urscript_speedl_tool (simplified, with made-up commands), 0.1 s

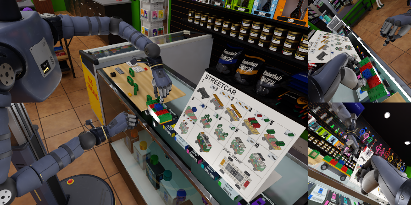R -73 601 698, 77 50 39, 45 -86 23, 0, tips 21 44 80, 18 47 124, 6 43 74, -10 40 66, -22 39 60. L 23 557 823, 0 100 0, -43 0 90, 25, tips 15 -19 124, 15 -74 125, 6 -44 74, -10 -40 66, -21 -39 59. Base. Camera 674, 0 58 82, 100 0 0

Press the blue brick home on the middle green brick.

right: speedl(in_tool([0.000, 0.000, 0.000, 0.00, 0.00, 0.00]), a=5)
right: rq_move(255)
right: set_thumb([0.000, 0.000, 0.000])
right: set_index([0.000, 0.000, 0.000])
right: set_middle([0.000, 0.000, 0.000])
right: set_ring([0.000, 0.000, 0.000])
right: set_little([0.000, 0.000, 0.000])
left: speedl(in_tool([0.000, 0.000, 0.000, 0.00, 0.00, 0.00]), a=5)
left: rq_move(188)
left: set_thumb([0.000, 0.000, 0.000])
left: set_index([0.000, 0.000, 0.000])
left: set_middle([0.000, 0.000, 0.000])
left: set_ring([0.000, 0.000, 0.000])
left: set_little([0.000, 0.000, 0.000])
set_base([0.000, 0.000, 0.00])
